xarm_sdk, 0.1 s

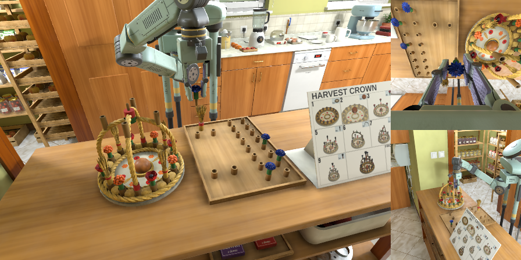R 690 112 283, -1 0 -100, 34 -94 -1, 31. Base. Camera 1268 187 522, -83 -12 -54, -12 99 -4
arm.set_servo_cartesian([689.8, 112.2, 283.2, -179.6, 0.7, 20.0])
arm.set_gripper_position(219)
base.move(0.0, 0.0, 0.0)

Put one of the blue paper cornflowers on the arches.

arm.set_servo_cartesian([725.6, 80.1, 291.2, -180.0, 0.3, 19.9])
arm.set_gripper_position(193)
base.move(0.2, -0.2, 0.0)
